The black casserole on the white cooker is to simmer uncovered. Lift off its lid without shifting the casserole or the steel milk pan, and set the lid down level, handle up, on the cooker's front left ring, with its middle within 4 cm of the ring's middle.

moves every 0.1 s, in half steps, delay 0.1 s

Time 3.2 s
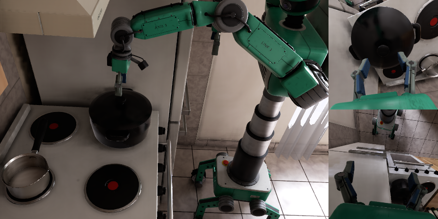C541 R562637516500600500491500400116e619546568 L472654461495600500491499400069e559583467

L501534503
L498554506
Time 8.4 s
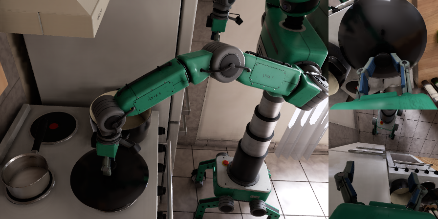C541 R561637516500600500491500400116e619545569 L471682389495600500491500400037e548600424

L508560520
L506534512
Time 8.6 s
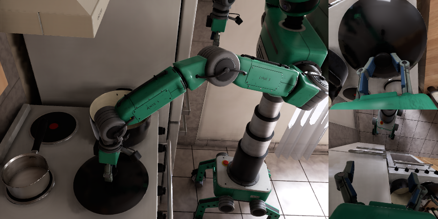C541 R561637516500600500491500400116e619545569 L471691391495600500491499400037e547604425

L507516507
L507500505
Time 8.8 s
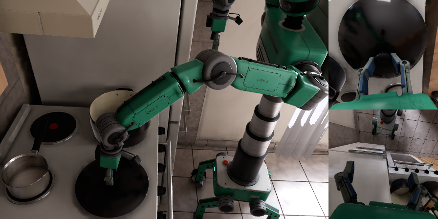C541 R561637516500600500491500400116e619545569 L472696391495600500491500400037e546606425

hold
hold
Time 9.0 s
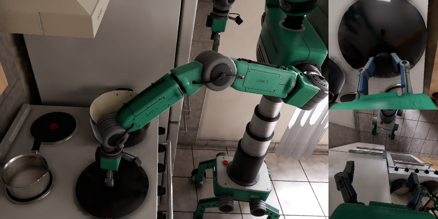C541 R562637516500600500491500400116e619545569 L472696391495600500491500400037e546606425

hold
L505500503500500500538
hold
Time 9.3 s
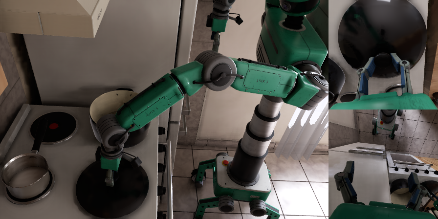C541 R562637516500600500491500400116e619546569 L472696391495600500491500400037e546606425

hold
hold
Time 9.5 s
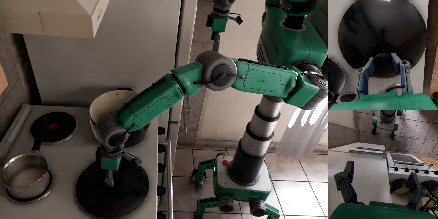C541 R562637516500600500491500400116e619546569 L472696392495600500491500400053e546606425

hold
L503496502
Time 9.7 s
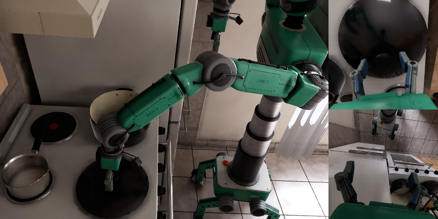C541 R562637516500600500491500400116e619546569 L472696392495600500491500400076e546607425

L503484502500500500540
L504466501
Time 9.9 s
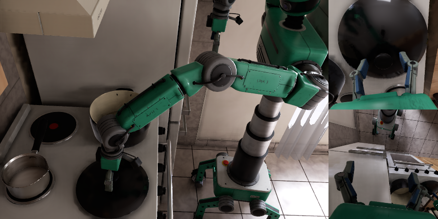C541 R562637516500600500491500400116e619546568 L472696392495600500491500400080e546606424

L509438501
L518412505e515450513
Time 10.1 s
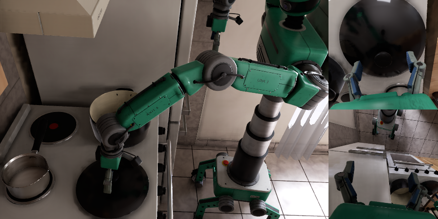C541 R562637516500600500491500400116e619546568 L472692391495600500491500400116e547603425

L534394511
L552390516
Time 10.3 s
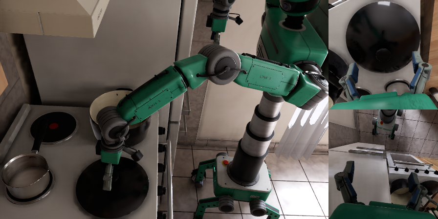C541 R561637516500600500491500400116e619545568 L474683392495600500491500400116e550594427

L556406517
L544430513
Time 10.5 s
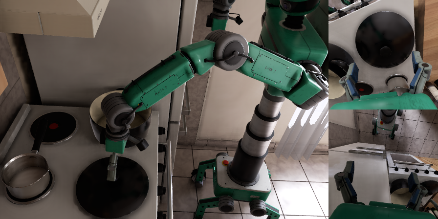C541 R562637516500600500491500400116e619545568 L479672393495600500491500400116e555583430

L526460508
hold
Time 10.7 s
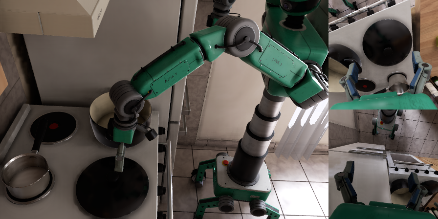C541 R562636516500600500491500400116e619545568 L483666395494600500491500400116e558579431

hold
hold
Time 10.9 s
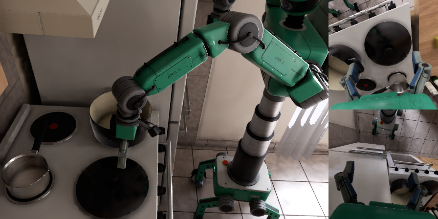C541 R562637516500600500491500400116e619546568 L483665395495600500491500400116e558579431

hold
hold
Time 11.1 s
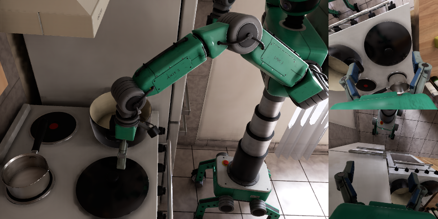C541 R562637516500600500491500400116e619546568 L483665394495600500491500400116e558580431

hold
L501496503
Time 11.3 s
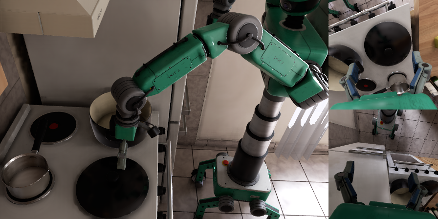C541 R562637516500600500491500400116e619546568 L484665395495600500491500400116e558580431

hold
hold
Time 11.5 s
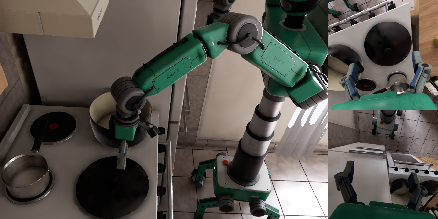C541 R562637516500600500491500400116e619546568 L483665395495600500491500400116e558580431

hold
hold
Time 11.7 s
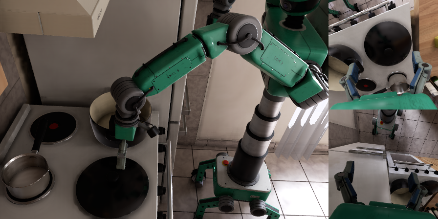C541 R562637516500600500491500400116e619545568 L483665395495600500491500400116e558580431

hold
hold
